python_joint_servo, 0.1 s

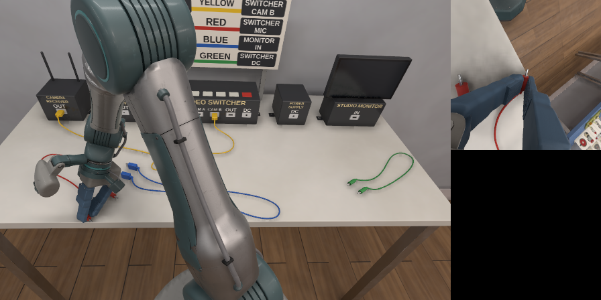R joints -60 23 122 41 46 -39, 145 431 12, -44 19 -88, -81 35 48, 7. Torso joints 34. Base. Camera -135 -13 637, 71 19 -68, 31 -95 5
arm.servo_j([-1.044, 0.408, 2.130, 0.717, 0.805, -0.674])
arm.gripper.move(0.007)
torso.move(0.034)
base.move(0.000, 0.000, 0.000)

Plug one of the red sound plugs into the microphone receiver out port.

arm.servo_j([-1.044, 0.405, 2.131, 0.713, 0.805, -0.676])
arm.gripper.move(0.005)
